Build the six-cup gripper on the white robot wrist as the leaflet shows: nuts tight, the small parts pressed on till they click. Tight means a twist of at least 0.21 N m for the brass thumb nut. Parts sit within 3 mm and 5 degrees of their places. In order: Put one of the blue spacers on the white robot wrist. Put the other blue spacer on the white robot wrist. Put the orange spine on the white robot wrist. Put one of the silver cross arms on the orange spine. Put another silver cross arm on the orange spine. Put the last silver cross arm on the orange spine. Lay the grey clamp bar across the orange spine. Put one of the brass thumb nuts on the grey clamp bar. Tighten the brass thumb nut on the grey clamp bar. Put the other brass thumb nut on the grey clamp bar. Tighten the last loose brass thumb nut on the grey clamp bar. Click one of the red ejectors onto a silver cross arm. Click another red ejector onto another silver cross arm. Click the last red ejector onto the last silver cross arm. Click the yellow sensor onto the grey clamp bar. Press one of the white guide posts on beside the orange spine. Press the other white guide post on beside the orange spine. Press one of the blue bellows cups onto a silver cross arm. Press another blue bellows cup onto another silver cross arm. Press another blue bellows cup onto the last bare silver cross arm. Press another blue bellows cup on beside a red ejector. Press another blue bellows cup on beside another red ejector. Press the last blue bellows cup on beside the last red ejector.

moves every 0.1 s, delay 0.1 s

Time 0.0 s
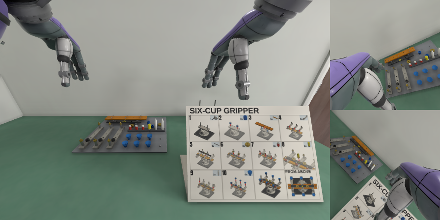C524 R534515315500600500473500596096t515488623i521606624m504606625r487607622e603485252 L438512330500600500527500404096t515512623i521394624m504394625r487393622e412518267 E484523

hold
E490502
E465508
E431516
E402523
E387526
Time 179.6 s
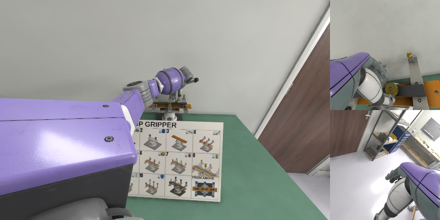C532 R616511163500600500596500529096t515488623i521606624m504606625r487607622e548507116 L519586423499600502538502408038t515482625i524429625m506429625r490460566e476543346 E563532

L493501508
L494501511t501494499
L498500512t502492499
L501500511
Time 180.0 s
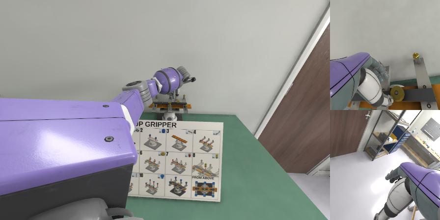C532 R616511163500600500596500529096t515488623i521606624m504606625r487607622e548507116 L516586426499600502538502408037t512481625i524429625m506429625r490460566e475543346 E563532

L503500507t505492499
Lt506494499
Lt506497500
Lt506499500
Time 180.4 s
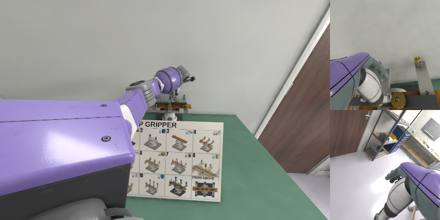C532 R616511163500600500596500529096t515488623i521606624m504606625r487607622e548507116 L517586429499600502538502408029t513473623i524429625m506429625r490460566e479543346 E563532

Lt506501501
Lt506502501
Lt506503501
L504501500t506504501
L507501503t506505501
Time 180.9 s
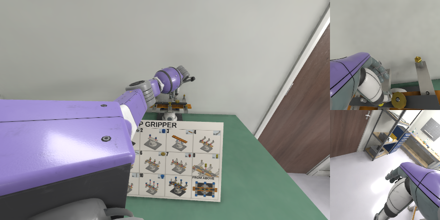C532 R616511163500600500596500529096t515488623i521606624m504606625r487607622e548507116 L516586429499600502538502408029t514473624i524429625m506429625r490460566e479543346 E563532

L511501505t506505501
L514501504t507506501
L517501501t508507501
L516500497t507510501
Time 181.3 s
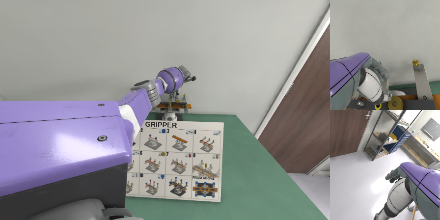C532 R616511163500600500596500529096t515488623i521606624m504606625r487607622e548507116 L519586430499600502538502408027t516471623i524429625m506429625r490460566e483543345 E563532

L514500494t504512502
L511500491t501514502
L507500489t497513502
L501500490t495503500
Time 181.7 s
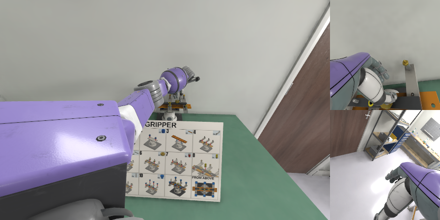C532 R616511163500600500596500529096t515488623i521606624m504606625r487607622e547507116 L524586428499600502538502408037t521481625i524429625m506429625r490460566e486543345 E563532

L498501490t495496499
L495500491t496494499
L493500492t497495499
L490500495t497496500
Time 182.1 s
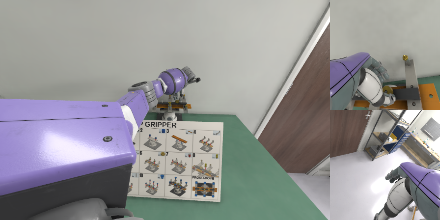C532 R616511163500600500596500529096t515488623i521606624m504606625r487607622e547507116 L523586424500600503538503408037t518480625i524429625m506429625r490460566e480544345 E563532

L488500498t496496500
L488500502t496495500
L489500505t496494499
L491500508t497493499
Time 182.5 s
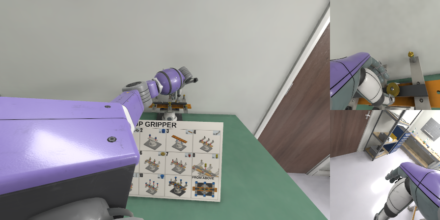C532 R616511163500600500596500529096t515488623i521606624m504606625r487607622e548507116 L519586424499600502538502408037t514481625i524429625m506429625r490460566e475544346 E563532

L494500510t499492499
L498500512t501492499
L503500511t503495499
L506501509t504498499
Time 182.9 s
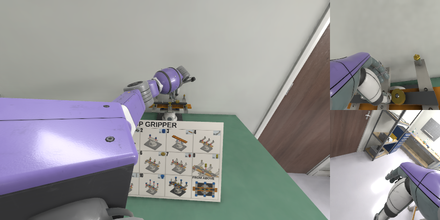C532 R616511163500600500596500529096t515488623i521606624m504606625r487607622e548507116 L517586428499600502538502408030t510474624i524429625m506429625r490460566e477544346 E563532

L509501507t505500500
L511501505t507502501
L513500501t508504501
L515500498t508507502
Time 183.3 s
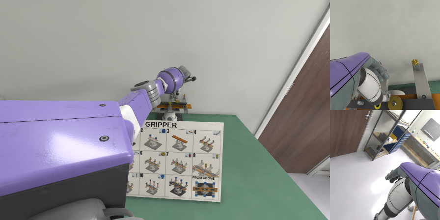C532 R616511163500600500596500529096t515488623i521606624m504606625r487607622e548507116 L519586430499600502538502408025t512469623i524429625m506429625r490460566e483543345 E563532

L514500495t506510502
L510500491t503512502
L507501489t501514502
L502502489t498514502
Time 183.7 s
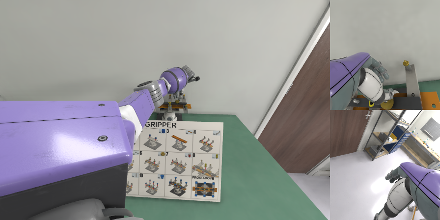C532 R616511163500600500596500529096t515488623i521606624m504606625r487607622e548507116 L524585428500600502538502408029t521472623i524429625m506429625r490460566e486543345 E563532

L499502489t496510502
L495501491t496502500e483498502
L492501493t497496500
L490500495t498494499
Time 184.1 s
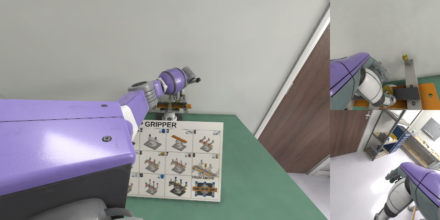C532 R616511163500600500596500529096t515488623i521606624m504606625r487607622e548507116 L523586424499600503538503408039t517482625i524429625m506429625r490460566e480544345 E563532

L489499497
L489500502t498495499
L489500506
L492500508t500494499
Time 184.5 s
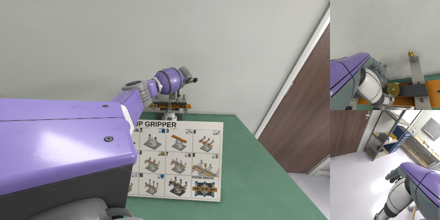C532 R616511163500600500596500529096t515488623i521606624m504606625r487607622e548507116 L519586424499600502538502408037t514480625i524429625m506429625r490460566e475543346 E563532

L494500510
L498500511t502493499
L502500511t503492499
L507501510t504493500
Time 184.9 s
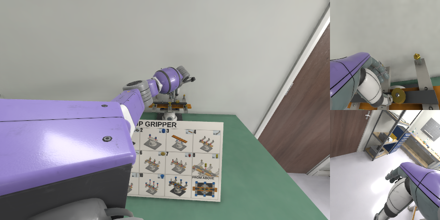C532 R616511163500600500596500529096t515488623i521606624m504606625r487607622e548507116 L516586427499600502538502408035t511479624i524429625m506429625r490460566e476543346 E563532

L510501509t506495500
L513500506
L515499502t508501501
L515499497t507505501
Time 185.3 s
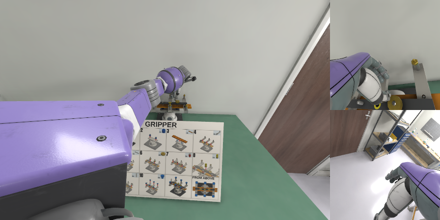C532 R616511163500600500596500529096t515488623i521606624m504606625r487607622e548507116 L519586430499600502538502408025t513469623i524429625m506429625r490460566e483543345 E563532

L513500494t505508502
L510501491t503510502
L507502489t501512502
L503502488t498514502
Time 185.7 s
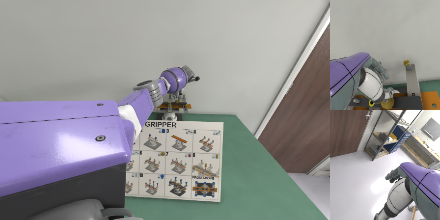C532 R616511163500600500596500529096t515488623i521606624m504606625r487607622e548507116 L523585428500600502538502408025t521469623i524429625m506429625r490460566e485543345 E563532

L498502489t495512501
L494501491t494508501
L493500492t496501500
Lt497497500
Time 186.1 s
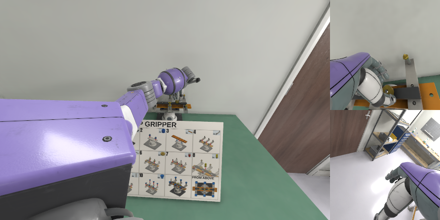C532 R616511163500600500596500529096t515488623i521606624m504606625r487607622e548507116 L522586424499600502538503408039t517483625i524429625m506429625r490460566e480544346 E563532

Lt499495499
hold
Lt500497500
L500500499t500497500
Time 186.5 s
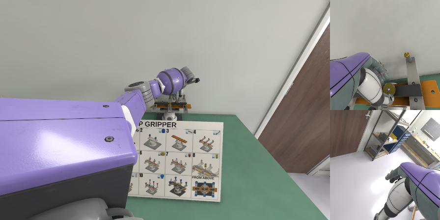C532 R616511163500600500596500529096t515488623i521606624m504606625r487607622e547507116 L522586423499600502538502408036t515479624i524429625m506429625r490460566e477544346 E563532

L501502496
L502504493t500497500
L502505494
L501504498t500500499
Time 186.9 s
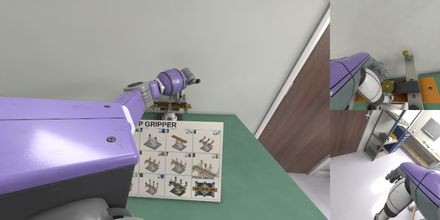C532 R616511163500600500596500529096t515488623i521606624m504606625r487607622e548507116 L522587421499600502538502408033t515477625i524429625m506429625r490460566e476544346 E563532

Lt500501500
hold
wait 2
Lt500494500i500504500m500505500
hold
